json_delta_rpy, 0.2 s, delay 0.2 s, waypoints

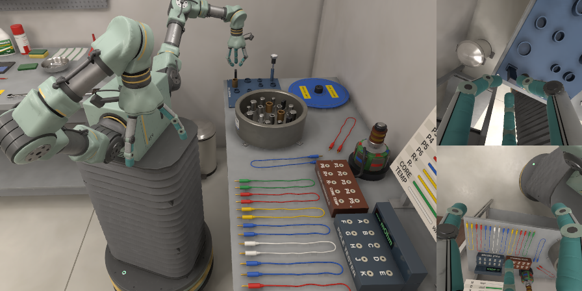R 290 -318 1233, 0 0 -100, 0 100 0, 142, tips 0 -82 147, 71 41 147, -71 41 147. L 191 699 963, 0 0 -100, 99 -17 0, 28, tips 0 22 146, 19 -11 146, -19 -11 147. Base. Camera 667 -841 1707, -28 73 -63, 94 34 -2

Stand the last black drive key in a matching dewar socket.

{"right": {"position": {"x": -0.2, "y": -0.2, "z": 0.0}, "rotation": {"roll": 0.0, "pitch": -0.1, "yaw": 0.0}, "index": {"index_x": 0.0, "index_y": -0.1, "index_z": 0.0}}, "left": {"position": {"x": -2.0, "y": -0.2, "z": -13.6}, "rotation": {"roll": 0.2, "pitch": -0.1, "yaw": 0.4}, "thumb": {"thumb_x": 0.0, "thumb_y": 0.2, "thumb_z": 0.1}, "index": {"index_x": 0.0, "index_y": -0.2, "index_z": -0.2}, "middle": {"middle_x": -1.3, "middle_y": -1.0, "middle_z": -0.9}}, "base": {"forward": 0.0, "left": -0.5, "turn_left": 0.0}}
